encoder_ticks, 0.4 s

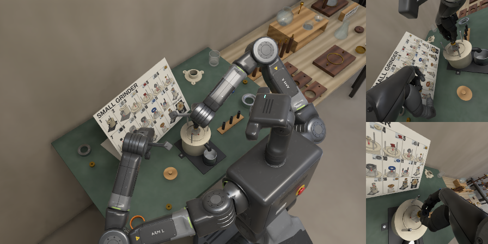R joints 131 4 -106 111 -84 96 -39, 389 2 989, 0 0 -100, 75 -66 0, 15, tips 15 29 124, 24 57 125, 5 60 125, -10 43 56, -22 42 50. L joints 76 68 -48 124 91 -78 10, 409 222 1002, 0 0 -100, -70 71 0, 30, tips 16 -16 107, 16 -78 108, 6 -44 74, -10 -40 66, -21 -39 60. Torso joints 229. Base. Camera -160 529 2078, 44 -37 -82, -65 -76 -1
3543,2091,839,3311,1096,3135,1603,15,15,29,124,24,57,125,5,60,125,-10,43,56,-22,42,50,2917,2818,1507,3463,3089,1164,2158,30,16,-16,107,16,-78,108,6,-44,74,-10,-40,66,-21,-39,60,229,0,0,2048

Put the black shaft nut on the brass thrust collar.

3530,2087,827,3313,1082,3127,1611,0,15,50,117,22,48,122,6,51,121,-10,43,56,-22,42,50,2917,2818,1507,3463,3089,1164,2158,30,16,-16,107,16,-78,108,6,-44,74,-10,-40,66,-21,-39,60,229,0,0,2048
